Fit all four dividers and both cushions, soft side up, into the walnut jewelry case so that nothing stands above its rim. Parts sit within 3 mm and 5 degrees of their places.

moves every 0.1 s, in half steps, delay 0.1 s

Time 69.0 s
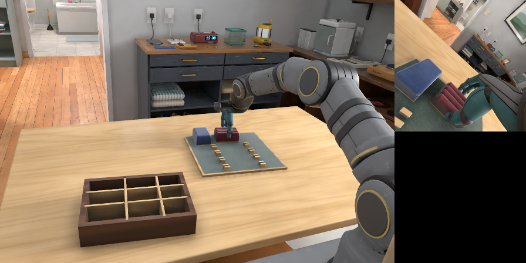C525 R533615495499600499485500599046t513509604i518568606m504568606e565544400

R502478499t500504500i500499500m500498500
R500468497t501509499i500498499m500496499
R500454497t501513499i500495499m500495499
R500446497i499493499
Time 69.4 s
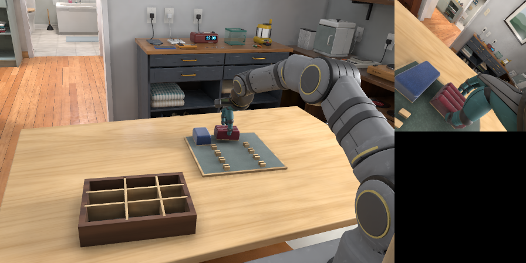C525 R533612495499600499485501599045t513510604i518567606m503567605e566542399

R502448499t500512499i499492499m500495499
R500458500
R500474500i500492499
hold
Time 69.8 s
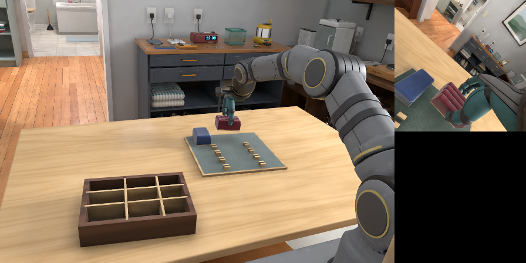C525 R533604494499600500485500599043t513511604i517567605m503567605e566539398

hold
hold
R487496482
R475494461502498499500
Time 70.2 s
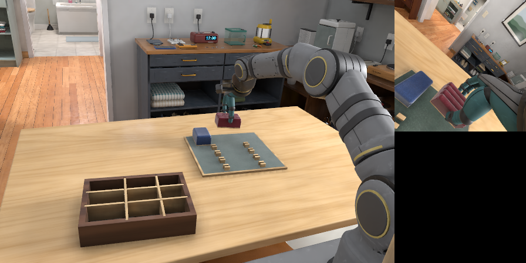C525 R533602494499600499485501599043t512511604i518566605m503567605e566538397

R457490435503498498500
R445488414502498496500
R436488398502498496500
R432488389504498495500
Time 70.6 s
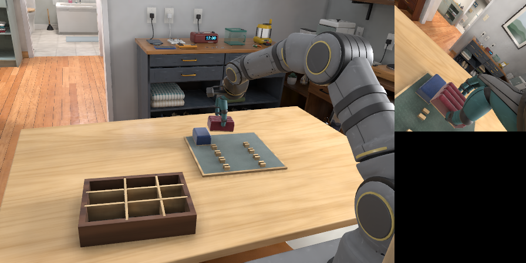C525 R525601482501600501484499599043t512511604i518566605m503567605e563530391

R427490385504496495500
R424490385504496495500e469456429
R425490386
R426488388502498496500
